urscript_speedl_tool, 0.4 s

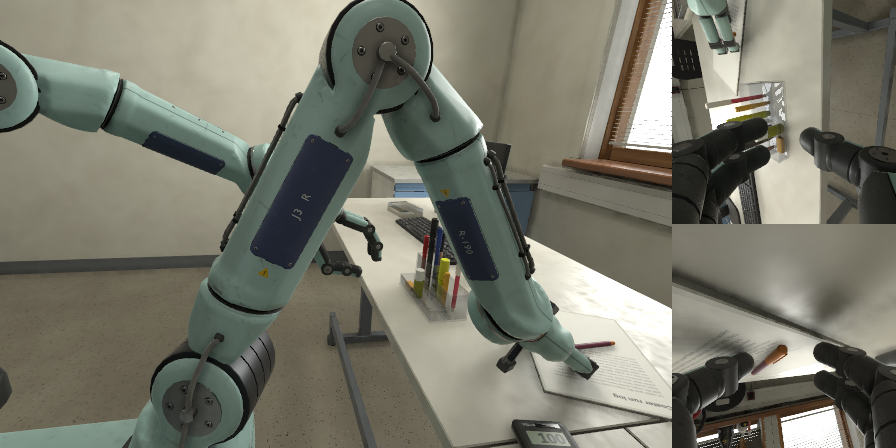R 418 395 554, 64 56 52, -51 -20 84, 57, tips 0 -40 174, 15 38 178, -15 41 178. L 66 289 670, 73 67 14, -66 74 -12, 29, tips 0 27 177, 15 -25 178, -15 -25 178. Camera 426, 1 30 95, 100 -3 0

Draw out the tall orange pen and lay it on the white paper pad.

speedl(in_tool([0.000, -0.002, -0.001, 0.00, 0.00, 0.00]), a=5) # right
rq_move(98) # right
set_thumb([0.000, -0.026, 0.001]) # right
set_index([0.000, 0.013, 0.000]) # right
set_middle([0.000, 0.009, 0.003]) # right
speedl(in_tool([0.001, 0.000, 0.000, 0.00, 0.00, 0.00]), a=5) # left
rq_move(151) # left
set_thumb([0.000, 0.031, 0.000]) # left
set_index([0.000, -0.034, 0.000]) # left
set_middle([0.000, -0.033, 0.000]) # left
